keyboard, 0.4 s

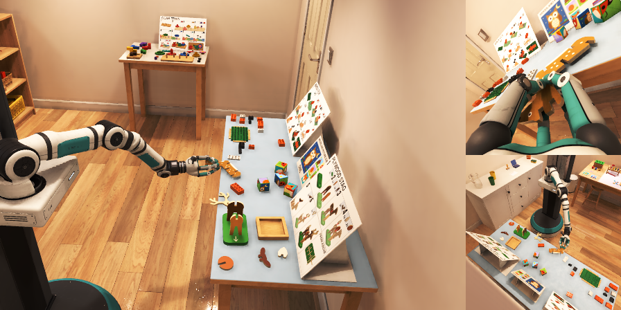R -34 1036 1596, 97 0 24, 0 100 0, 11, tips 0 -6 144, 14 -6 147, 10 15 151, -9 15 151, -14 -6 147. Base. Camera 1048, 3 52 85, 100 -5 0

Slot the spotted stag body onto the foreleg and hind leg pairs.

> a1 r10 x11 thumb 0 0 1 middle 1 1 1 little -3 -3 1
